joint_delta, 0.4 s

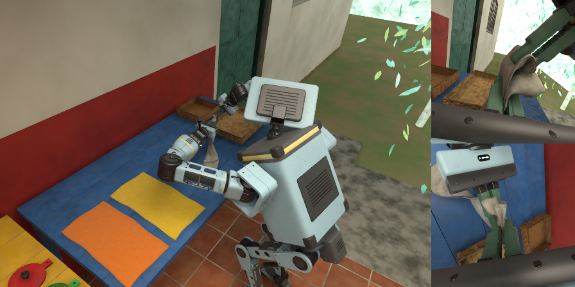R joints 148 20 -77 103 83 -93 -21, 530 -16 264, 55 14 -82, 79 20 57, 6. L joints 137 40 -108 110 -110 -20 -154, 547 -21 219, 24 -97 9, -97 -24 1, 4. Torso joints 280. Base. Camera -439 1012 1090, 56 -59 -59, -70 -71 5

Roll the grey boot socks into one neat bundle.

R500500500501500500501529 L500500500499501501500496 B500500500
